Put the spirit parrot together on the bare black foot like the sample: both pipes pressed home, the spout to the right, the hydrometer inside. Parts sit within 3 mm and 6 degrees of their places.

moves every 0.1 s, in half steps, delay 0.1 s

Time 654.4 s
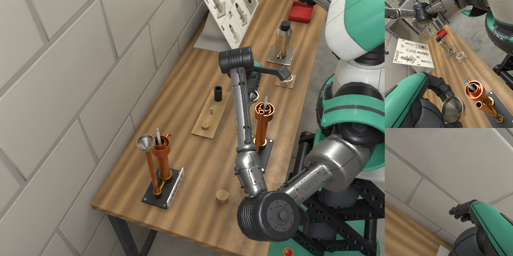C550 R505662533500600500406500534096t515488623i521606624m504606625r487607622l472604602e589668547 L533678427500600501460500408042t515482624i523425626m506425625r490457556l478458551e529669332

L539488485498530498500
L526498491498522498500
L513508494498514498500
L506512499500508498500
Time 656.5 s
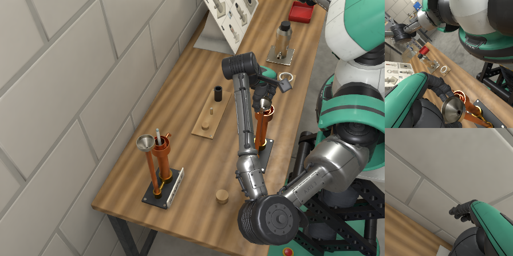C550 R505662533500600500406500534096t515488623i521606624m504606625r487607622l472604602e589668547 L541683424504600501442503419042t515483624i523425626m506425625r490457556l478458551e529672332

L500508500
L500506500
L500506500
L500506500
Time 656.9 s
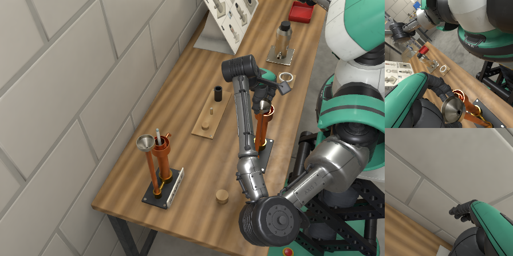C550 R505662533500600500406500534096t515488623i521606624m504606625r487607622l472604602e589668547 L540685424504600501442503419042t515483624i523425626m506425625r490457556l478458551e530672331

L500500500
hold
hold
hold
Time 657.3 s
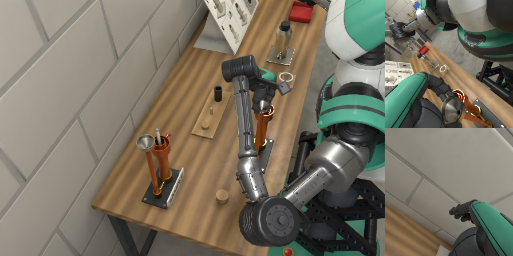C550 R505662533500600500406500534096t515488623i521606624m504606625r487607622l472604602e589668547 L540685425504600501442503419042t515483624i523425626m506426625r490457556l478458551e530672331

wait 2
Lm500503500
L502498500t500496500i500502500m500502500
L502496500t500501500i500499500m500500499
L500492500m500499500
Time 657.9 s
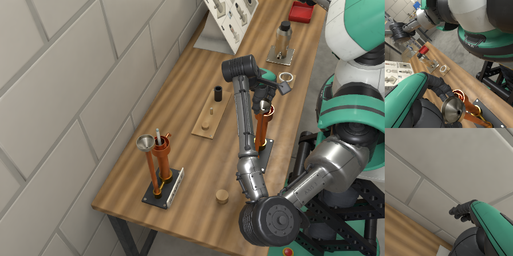C550 R505662533500600500406500534096t515488623i521606624m504606625r487607622l472604602e589668547 L541685425504600501442503419043t515483625i524425626m506425625r490457556l478458551e530672331

L498486502t500501500i500498500m500498500
L497478504t500502500i500498500m500498500
L497468508t500503500i500497500m500497500
L487460518t500508500i500491500m500491500r500501502l500500502
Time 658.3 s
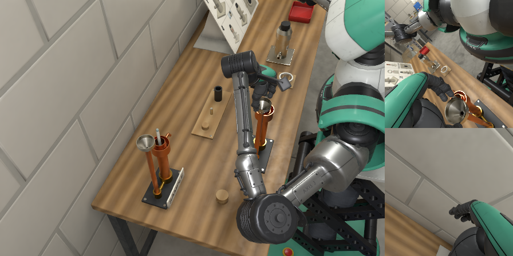C550 R505662533500600500406500534096t515488623i521606624m504606625r487607622l472604602e589668547 L540682425504600501442503419048t515485625i524422626m506423625r490457556l478458551e529672332

L474452532500500502500t500508500i500490500m500490500r500502506l501502505
L459452547r500502504l501503504
L449456558499500504500r500503504l501502504
L449462558r500502504l500500503e466476573
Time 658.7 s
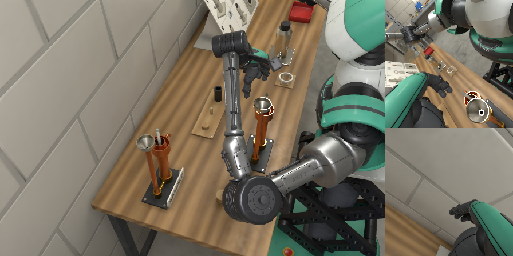C550 R505662533500600500406500534096t515488623i521606624m504606625r487607622l472604602e589668547 L534672432503600501442502419066t515493625i524412626m506413625r490459561l479461555e522669342

L454466552499500504500l500500503e476470563
L464474540
L477480526r500499501
L490490512r500499501l500500501
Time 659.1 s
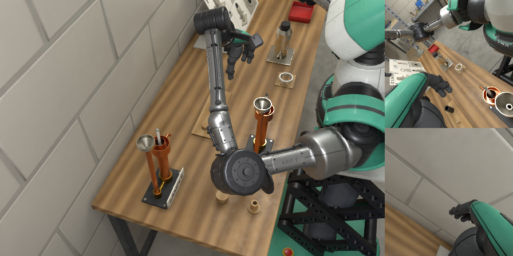C550 R505662533500600500406500534096t515488623i521606624m504606625r487607622l472604602e589668547 L525666442501600500441501419067t515494625i524412626m506413625r490461564l478461559e516664355

Lr500499501
Lr500500501
Lr500500501
hold
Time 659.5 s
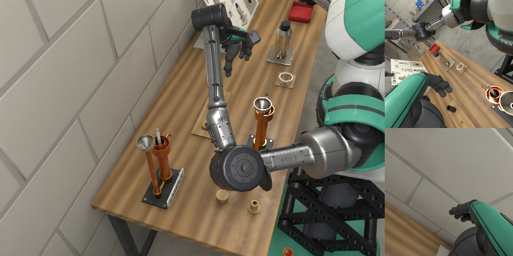C550 R505662533500600500406500534096t515488623i521606624m504606625r487607622l472604602e589668547 L524665443501600500442501419067t515494625i524412626m506413625r490460566l478461560e516663357

hold
hold
hold
hold
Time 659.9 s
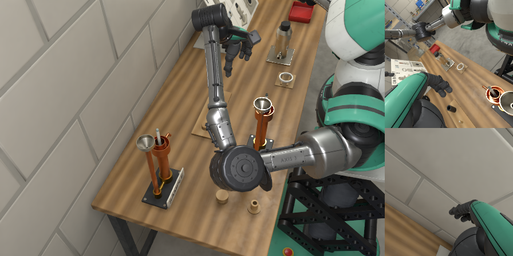C550 R505662533500600500406500534096t515488623i521606624m504606625r487607622l472604602e589668547 L524665443501600500442501419067t515494625i524412626m506413625r490460566l478461560e516663357

done
